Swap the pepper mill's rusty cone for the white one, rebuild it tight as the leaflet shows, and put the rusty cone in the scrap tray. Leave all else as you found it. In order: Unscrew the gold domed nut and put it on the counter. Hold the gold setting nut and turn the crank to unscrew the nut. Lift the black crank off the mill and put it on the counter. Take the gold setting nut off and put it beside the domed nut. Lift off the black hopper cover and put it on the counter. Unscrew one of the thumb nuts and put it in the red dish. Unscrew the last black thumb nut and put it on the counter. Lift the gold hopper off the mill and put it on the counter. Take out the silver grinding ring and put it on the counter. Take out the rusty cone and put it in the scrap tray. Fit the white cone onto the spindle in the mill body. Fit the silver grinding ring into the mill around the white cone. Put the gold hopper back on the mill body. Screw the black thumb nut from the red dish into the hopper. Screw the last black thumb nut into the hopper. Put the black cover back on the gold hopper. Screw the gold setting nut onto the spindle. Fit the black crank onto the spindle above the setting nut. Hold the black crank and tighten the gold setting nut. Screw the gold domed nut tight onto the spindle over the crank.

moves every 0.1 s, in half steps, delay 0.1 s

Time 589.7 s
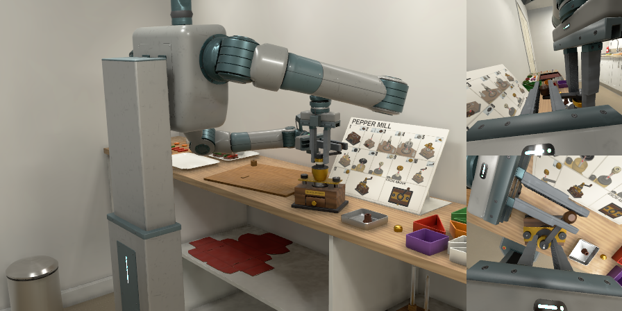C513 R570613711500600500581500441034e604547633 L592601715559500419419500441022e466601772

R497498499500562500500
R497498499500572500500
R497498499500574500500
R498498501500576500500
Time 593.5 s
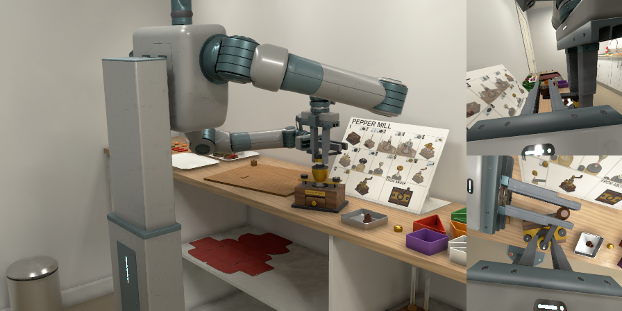C513 R570613711500600500565500424033e603549633 L591601715559500419419501441022e466601772

hold
R496498500501506502500
L497498499500500500500
hold
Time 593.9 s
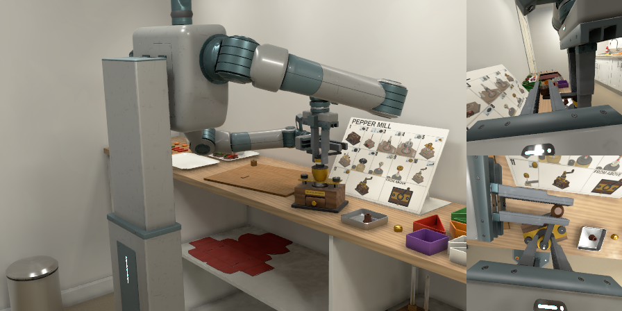C513 R570613711500600500557500418033e603549633 L591601715559500419419501441022e466601772

R496498500500504500500
R497498499500518500500
R497498499500536500500
R497498499501552502500
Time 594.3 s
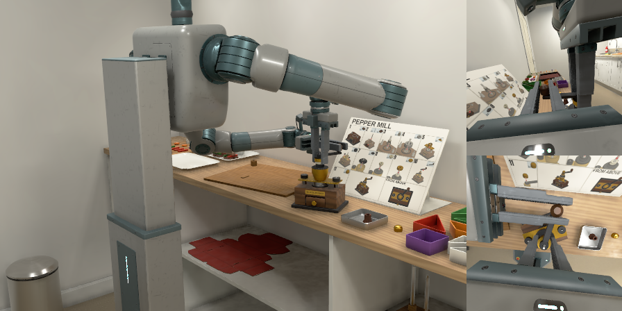C513 R570613711501600500554500416033e603550633 L591601715559500419419501441022e466601772

R497498499501556502500
R497498499501544502500
R496498500
hold
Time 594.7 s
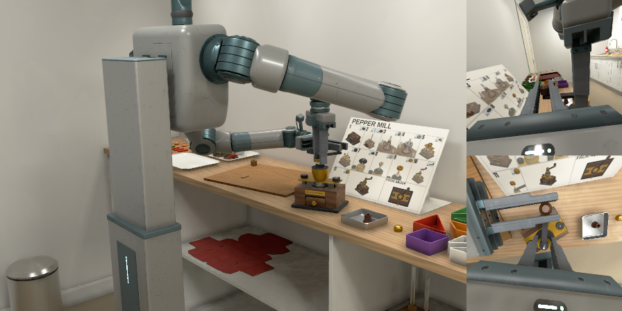C513 R571613711500600500530500405033e602551633 L592601715559500419419501441022e466601772

hold
hold
hold
R496498500501518502500
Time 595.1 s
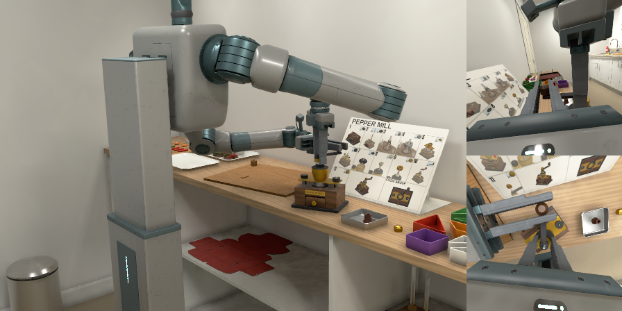C513 R571613711501600500525500403033e602552633 L592601715559500419419501441022e466601772

R496500500501536502500
R496500500501552502500
R496500500501554502500e497508499
R496500500501542502500
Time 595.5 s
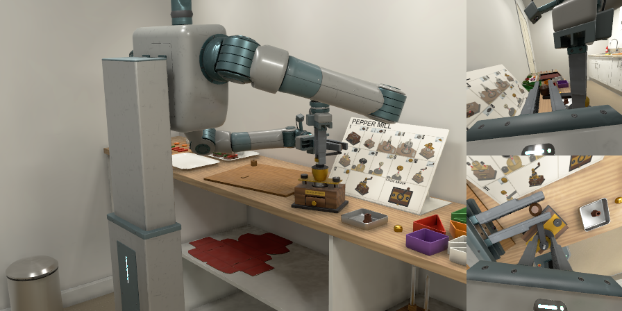C513 R571613711501600500507500400033e602553633 L592601715559500419419501441022e466601772

hold
hold
hold
hold
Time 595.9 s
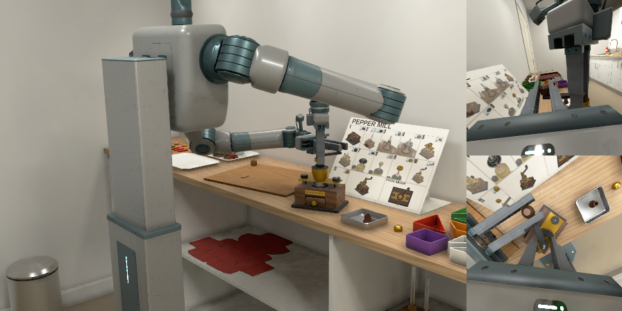C513 R571613711501600500493500400033e602553633 L591601715559500419419500441022e466601772

hold
R497500502501500502514
R497500502501500502507
hold
hold
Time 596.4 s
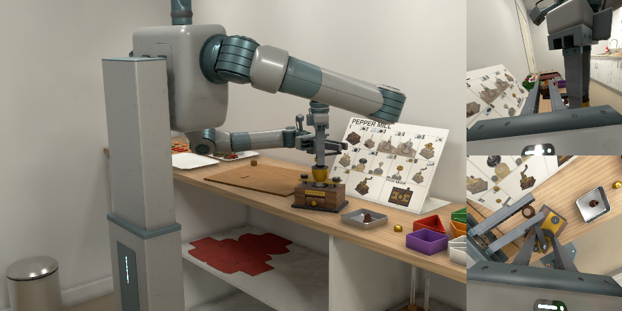C513 R571614711501600500493500400047e602553633 L591601715559500419419500441022e466601772

R497496499500480500500
R497496499500444500500
R497496499500410500500
R499498498500388500500
